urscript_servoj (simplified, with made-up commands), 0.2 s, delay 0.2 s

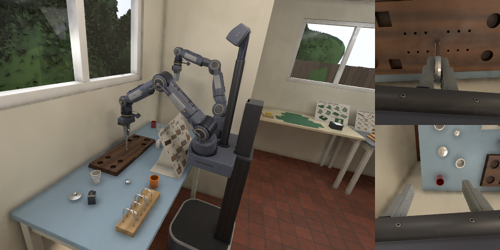R joints 11 24 22 55 -29 104 -8, 500 -320 463, 0 0 -100, -18 98 0, 77. L joints -8 50 -13 73 -12 58 3, 582 211 152, 0 0 -100, 5 100 0, 9. Torso joints 595. Base. Camera -175 1153 721, 31 -87 -37, -92 -38 11
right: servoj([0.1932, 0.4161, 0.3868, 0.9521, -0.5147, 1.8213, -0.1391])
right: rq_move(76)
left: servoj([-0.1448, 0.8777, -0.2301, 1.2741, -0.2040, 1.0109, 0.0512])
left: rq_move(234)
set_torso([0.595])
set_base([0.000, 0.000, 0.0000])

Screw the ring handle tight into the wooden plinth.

right: servoj([0.1923, 0.4176, 0.3867, 0.9500, -0.5154, 1.8225, -0.1391])
left: servoj([-0.1217, 0.8775, -0.1919, 1.2726, -0.2393, 1.0142, -0.0942])
left: rq_move(255)
set_base([0.000, 0.000, 0.0002])
